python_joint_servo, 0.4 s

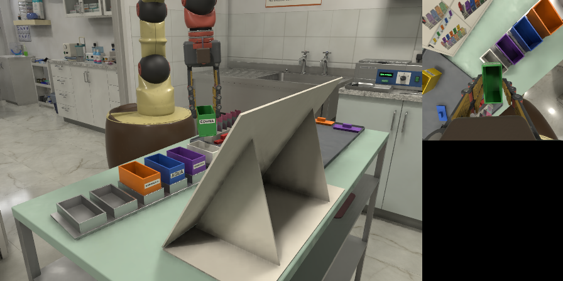R joints 50 4 24 93 3 58 15, 388 -401 1029, 4 3 -100, -91 -40 -5, 45. Torso joints 156. Base. Camera 654 -1190 1226, -28 90 -32, 95 30 0
arm.servo_j([0.870, 0.070, 0.423, 1.625, 0.061, 1.018, 0.255])
arm.gripper.move(0.045)
torso.move(0.156)
base.move(0.000, 0.000, 0.000)

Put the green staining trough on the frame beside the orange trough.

arm.servo_j([1.028, 0.200, 0.389, 1.479, 0.070, 1.070, -0.144])
arm.gripper.move(0.037)
